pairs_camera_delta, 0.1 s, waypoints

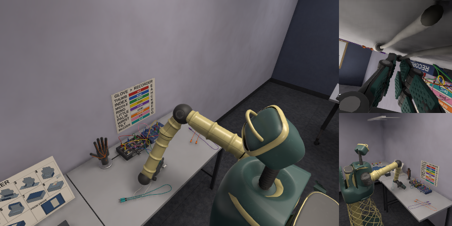R -64 352 1437, 39 -24 89, -91 -25 33, 11. Base. Camera 1152, 3 -82 -58

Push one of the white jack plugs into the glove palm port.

position x=-1 y=-13 z=-7 rotation rx=-0.1 ry=+0.1 rz=+0.2 grip=-11 | base forward=+0 left=+0 turn_left=+0.0
